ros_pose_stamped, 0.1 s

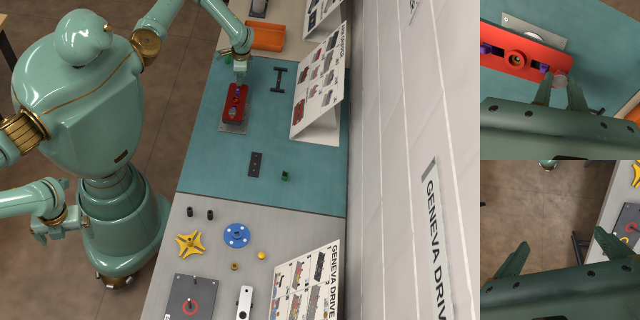R 370 -344 278, 0 0 -100, 65 76 0, 110. L 259 518 136, 0 0 -100, -61 79 0, 25. Base. Camera 1026 -502 1407, -34 47 -82, 78 63 4
right_pose: {position: {x: 0.3695, y: -0.3438, z: 0.2779}, orientation: {x: 0.348, y: 0.937, z: -0.002, w: 0.001}}
right_gripper: {position: 0.1100}
left_pose: {position: {x: 0.2589, y: 0.5185, z: 0.1355}, orientation: {x: 0.324, y: -0.946, z: 0.002, w: 0.001}}
left_gripper: {position: 0.0252}
base: {forward: 0.0000, left: 0.0000, turn_left: 0.000}

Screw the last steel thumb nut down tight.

right_pose: {position: {x: 0.3696, y: -0.3439, z: 0.2779}, orientation: {x: 0.349, y: 0.937, z: -0.002, w: 0.001}}
left_pose: {position: {x: 0.2592, y: 0.5185, z: 0.1351}, orientation: {x: 0.077, y: -0.997, z: 0.002, w: 0.002}}
left_gripper: {position: 0.0001}
base: {forward: 0.0000, left: -0.0001, turn_left: 0.000}
